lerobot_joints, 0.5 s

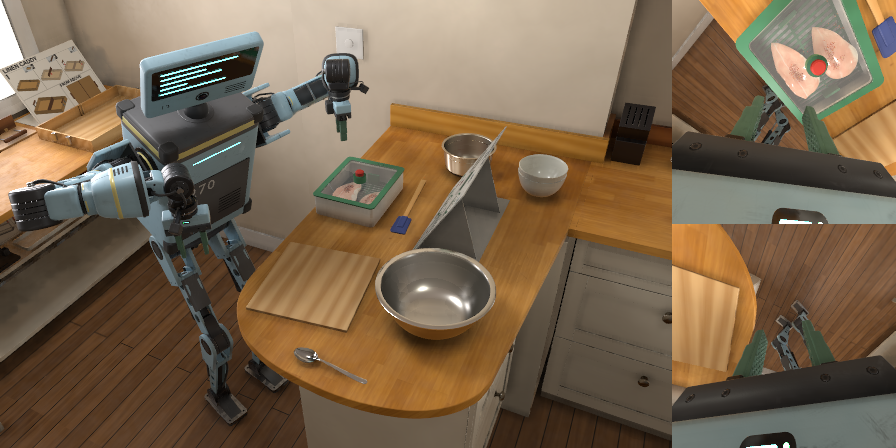R joints 150 58 -113 128 114 -87 100, 358 -248 194, 0 0 -100, -55 -83 0, 46. L joints 139 91 -83 134 -64 115 105, 265 396 235, 0 1 -100, 83 -56 0, 50. Torso joints 458. Base. Camera 1464 -794 1107, -59 56 -59, 72 70 -6
{"right_j1.pos": 150.1, "right_j2.pos": 57.6, "right_j3.pos": -112.8, "right_j4.pos": 128.3, "right_j5.pos": 113.7, "right_j6.pos": -86.7, "right_j7.pos": 99.5, "right_grip.pos": 42, "left_j1.pos": 138.9, "left_j2.pos": 90.5, "left_j3.pos": -83.2, "left_j4.pos": 134.3, "left_j5.pos": -63.8, "left_j6.pos": 115.2, "left_j7.pos": 105.3, "left_grip.pos": 46, "t1.pos": 458.0, "forward.pos": 0.0, "left.pos": 0.0, "turn_left.pos": 0.0}

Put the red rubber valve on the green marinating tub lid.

{"done": true}
